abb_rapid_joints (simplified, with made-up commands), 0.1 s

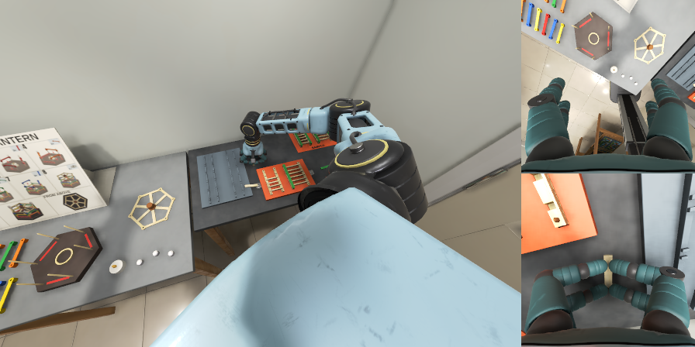R joints 44 63 -68 87 70 -69 -22, 454 -380 797, 1 0 -100, 69 72 0, 1, tips 19 -8 108, 19 9 109, -19 9 109, -19 -8 109. L joints 98 40 -70 76 -90 115 -53, 533 249 1180, 0 0 -100, 0 -100 0, 112, tips 19 66 131, 19 -66 131, -19 -66 131, -19 66 131. Torso joints 744. Base. Head -47 57. Camera 103 -52 1431, 38 -40 -84, -73 -69 0
T_ROB_R: MoveAbsJ [43.9,62.7,-67.7,86.9,70.2,-69.3,-22.3], v10, fine, tool0;
T_ROB_R: g_MoveTo 0.6;
T_ROB_R: Set_thumb [18.6,-8.2,108.4];
T_ROB_R: Set_index [18.6,8.6,108.7];
T_ROB_R: Set_middle [-18.6,8.6,108.6];
T_ROB_R: Set_ring [-18.6,-8.1,108.6];
T_ROB_L: MoveAbsJ [97.5,40.1,-70.1,76.1,-90.2,115.3,-53.0], v10, fine, tool0;
T_ROB_L: g_MoveTo 111.7;
T_ROB_L: Set_thumb [18.6,66.1,131.0];
T_ROB_L: Set_index [18.6,-66.1,131.0];
T_ROB_L: Set_middle [-18.6,-66.1,131.0];
T_ROB_L: Set_ring [-18.6,66.1,131.0];
Set_torso [744.2];
Set_base [0.0,0.0,0.0];
Set_head [-46.7,56.5];

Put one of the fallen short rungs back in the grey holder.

T_ROB_R: MoveAbsJ [45.4,64.1,-66.8,91.0,70.6,-72.4,-21.3], v200, fine, tool0;
T_ROB_R: g_MoveTo 0.1;
T_ROB_R: Set_thumb [18.6,-6.9,107.5];
T_ROB_R: Set_index [18.6,6.7,107.3];
T_ROB_R: Set_middle [-18.6,6.5,106.8];
T_ROB_R: Set_ring [-18.6,-6.2,107.2];
Set_base [0.0,-0.1,0.0];
Set_head [-46.6,56.5];
